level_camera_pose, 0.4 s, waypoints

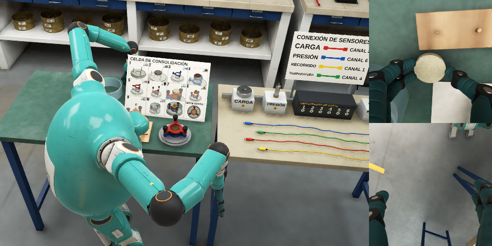R 145 1099 838, 0 100 0, -42 0 91, 126, tips 0 -75 146, 12 74 147, -12 74 147. L -241 1233 1710, -2 100 1, 99 2 -14, 42, tips 0 30 146, 12 -29 147, -12 -29 147. Base. Camera 1260, 3 66 75, 100 -4 0
R536775459500600500458500591126t500500500i500500500m500500500 L440808677498600501599502486042t500500500i500500500m500500500 B500500500

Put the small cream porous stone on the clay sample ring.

L437769679498600501599502486028t500493499i500506499m500505499
